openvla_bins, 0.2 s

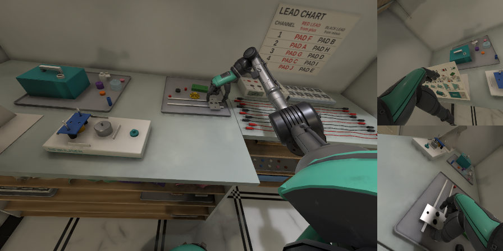R 130 -123 669, -11 72 69, -99 -3 -14, 39, tips 15 10 125, 14 84 126, 6 43 74, -10 40 66, -22 39 60. L -498 -149 131, -11 72 69, 50 64 -59, 96, tips 15 12 123, 21 -106 124, 4 -106 125, -13 -107 122, -28 -104 102. Base. Head -31 33. Camera 1218, 11 -71 -69

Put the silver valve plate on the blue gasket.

126 128 130 128 125 125 103 128 128 128 128 128 128 128 128 128 128 128 128 128 128 128 128 128 128 128 128 128 255 128 128 128 128 128 128 128 128 128 128 128 128 128 128 128 128 128 128 128 128
